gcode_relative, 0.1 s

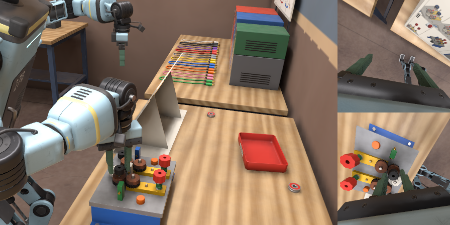R 408 -306 133, 0 0 -100, -96 -29 0, 34. L 411 381 209, 0 0 -100, 0 -100 0, 110. Base. Camera 426 -1023 654, 13 89 -45, 99 -12 6

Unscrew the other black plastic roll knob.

T1 G91 G1 X0.0 Y0.0 Z0.0 A-0.1 B0.2 C-3.1 S33.8
